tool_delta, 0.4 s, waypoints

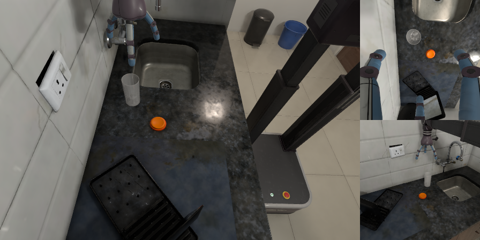R -101 395 545, 0 100 0, 91 0 -42, 142, tips 0 -82 147, 71 41 147, -71 41 147. Camera 735, 8 82 57, 99 -10 0

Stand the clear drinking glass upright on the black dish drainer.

R537452500500500510500
